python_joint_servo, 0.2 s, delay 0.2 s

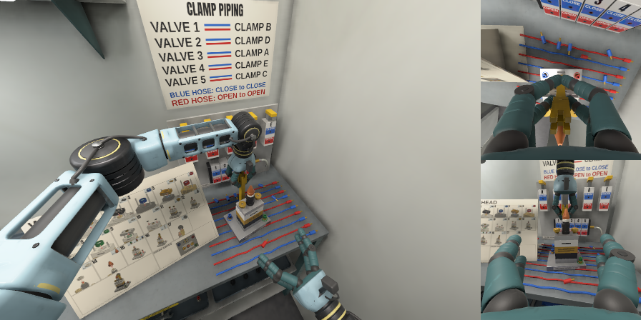R joints -38 37 -22 134 8 10 94, 358 -65 1011, 77 64 7, 64 -77 0, 112, tips 19 -66 131, 19 66 131, -19 66 131, -19 -66 131. L joints 93 19 -92 74 -95 91 8, 560 85 1043, 10 10 -99, 68 -73 -1, 0, tips 19 6 130, 19 -5 130, -19 -13 131, -19 13 131. Torso joints 761. Base. Camera 138 13 1473, 77 12 -62, 16 -99 0
right.servo_j([-0.665, 0.639, -0.382, 2.337, 0.134, 0.170, 1.644])
right.gripper.move(0.112)
right.move_thumb(0.019, -0.066, 0.131)
right.move_index(0.019, 0.066, 0.131)
right.move_middle(-0.019, 0.066, 0.131)
right.move_ring(-0.019, -0.066, 0.131)
left.servo_j([1.625, 0.323, -1.611, 1.284, -1.656, 1.586, 0.137])
left.gripper.move(0.000)
left.move_thumb(0.019, 0.006, 0.130)
left.move_index(0.019, -0.005, 0.130)
left.move_middle(-0.019, -0.013, 0.131)
left.move_ring(-0.019, 0.013, 0.131)
torso.move(0.761)
base.move(0.000, 0.000, 0.000)

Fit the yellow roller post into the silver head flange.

left.servo_j([1.622, 0.323, -1.612, 1.286, -1.657, 1.583, 0.139])
left.move_thumb(0.019, -0.004, 0.125)
left.move_index(0.019, 0.012, 0.121)
left.move_middle(-0.019, 0.005, 0.122)
left.move_ring(-0.019, -0.005, 0.122)
